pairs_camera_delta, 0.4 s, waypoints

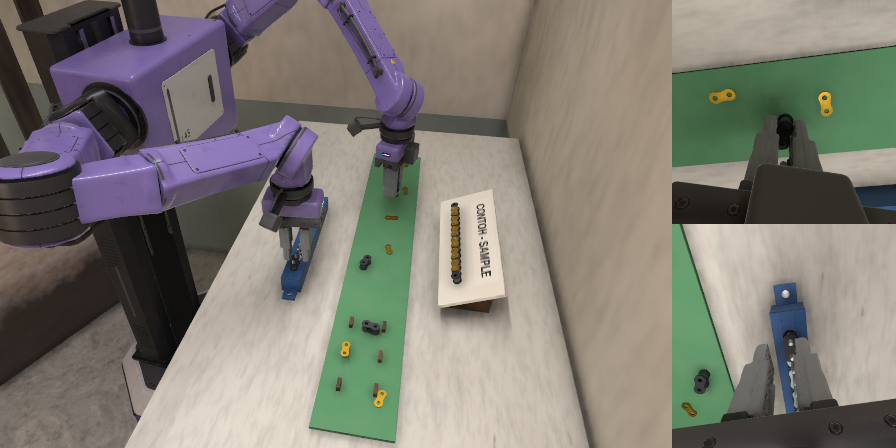R -69 48 860, 1 78 62, -99 -7 10, 22. L 121 -77 1049, 0 78 62, -47 55 -69, 14. Base. Camera 643, 0 -78 -62

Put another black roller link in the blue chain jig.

R: position x=+48 y=+28 z=-39 rotation rx=+0.1 ry=-21.6 rz=-16.6 | L: position x=-63 y=+7 z=-52 rotation rx=+0.4 ry=+21.1 rz=+16.7 grip=-5 | base forward=+0 left=+0 turn_left=+0.0
